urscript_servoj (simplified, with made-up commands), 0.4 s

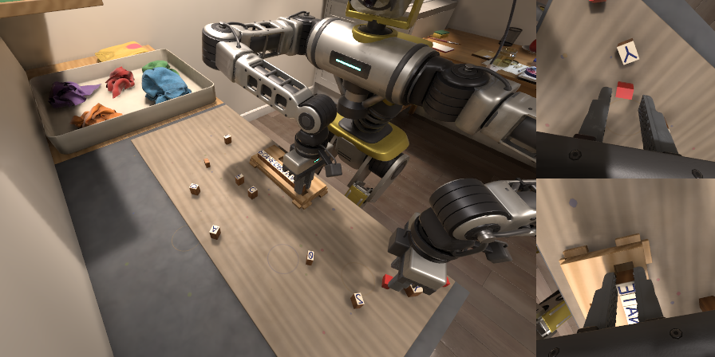R joints 96 -2 -99 100 -85 80 10, 313 89 51, 0 0 -100, 100 1 0, 19. L joints 81 86 -82 122 89 -90 -29, 333 364 64, 0 0 -100, 91 43 0, 31. Torso joints 324. Base. Camera 640 348 513, -43 -53 -73, -78 62 2
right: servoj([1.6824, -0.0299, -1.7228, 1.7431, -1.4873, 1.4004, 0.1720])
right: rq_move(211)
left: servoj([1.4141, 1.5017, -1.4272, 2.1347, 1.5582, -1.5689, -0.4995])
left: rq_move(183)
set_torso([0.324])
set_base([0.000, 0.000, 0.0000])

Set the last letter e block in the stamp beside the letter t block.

right: servoj([1.6785, -0.0268, -1.7279, 1.7470, -1.4934, 1.3957, 0.1734])
right: rq_move(255)
set_base([0.000, 0.000, -0.0001])
